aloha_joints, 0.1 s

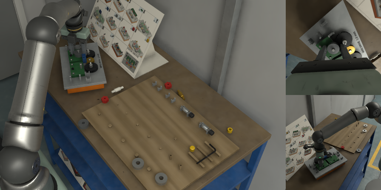R joints -41 47 9 69 -8 66 14, 487 462 75, 0 -1 -100, 59 -81 0, 46. Torso joints 510. Base. Camera -39 -680 1040, 43 56 -71, 80 -60 0
[-0.713, 0.813, 0.161, 1.198, -0.132, 1.144, 0.249, 0.42, 0.510, 0.000, 0.000, 0.000]

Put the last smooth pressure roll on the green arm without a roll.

[-0.713, 0.806, 0.161, 1.194, -0.131, 1.155, 0.248, 0.47, 0.510, 0.000, 0.000, 0.000]
